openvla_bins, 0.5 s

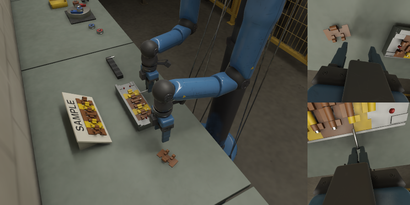R -20 -69 1114, 0 70 71, -45 -64 62, 9. L 31 119 894, 0 70 72, -41 -65 64, 58. Base. Camera 797, 0 -70 -71

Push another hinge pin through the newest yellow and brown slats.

128 129 128 128 128 128 0 150 170 111 129 79 79 156 128 128 128
